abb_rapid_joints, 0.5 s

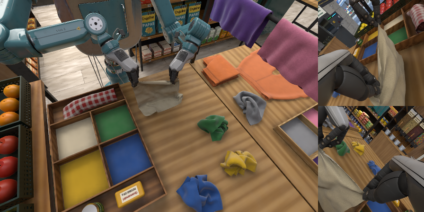R joints 84 25 -87 116 29 -76 73, 505 3 941, 20 8 -98, 91 36 22, 0, tips 12 40 125, 17 49 125, 4 49 125. L joints 34 17 -4 104 53 -93 -36, 518 178 894, 8 -11 -99, -52 84 -14, 0, tips 13 -39 124, 20 -48 125, 4 -49 126. Torso joints 276. Base. Camera 889 -86 1379, -47 26 -85, 42 91 4
T_ROB_R: MoveAbsJ [83.5,25.1,-86.9,116.2,29.2,-76.1,73.4], vmax, fine, tool0;
T_ROB_R: g_MoveTo 0.0;
T_ROB_R: Set_thumb [12.2,40.2,125.4];
T_ROB_R: Set_index [17.3,48.9,124.9];
T_ROB_R: Set_middle [4.4,48.6,125.1];
T_ROB_L: MoveAbsJ [34.4,17.0,-4.3,103.9,53.2,-93.0,-36.5], vmax, fine, tool0;
T_ROB_L: g_MoveTo 0.0;
T_ROB_L: Set_thumb [13.2,-38.6,124.5];
T_ROB_L: Set_index [20.2,-48.2,124.8];
T_ROB_L: Set_middle [3.5,-49.0,125.8];
Set_torso [275.9];
Set_base [0.0,0.0,0.0];

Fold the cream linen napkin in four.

T_ROB_R: MoveAbsJ [80.9,25.7,-90.0,120.1,26.2,-76.7,75.8], vmax, fine, tool0;
T_ROB_R: Set_thumb [16.7,62.6,116.9];
T_ROB_R: Set_index [19.9,34.9,118.9];
T_ROB_R: Set_middle [5.1,43.0,122.1];
T_ROB_L: MoveAbsJ [26.4,17.7,-3.4,109.2,53.0,-90.6,-37.4], vmax, fine, tool0;
T_ROB_L: Set_thumb [17.2,-59.0,116.5];
T_ROB_L: Set_index [19.4,-34.4,118.1];
T_ROB_L: Set_middle [4.3,-43.1,121.9];
Set_base [0.0,0.1,0.0];
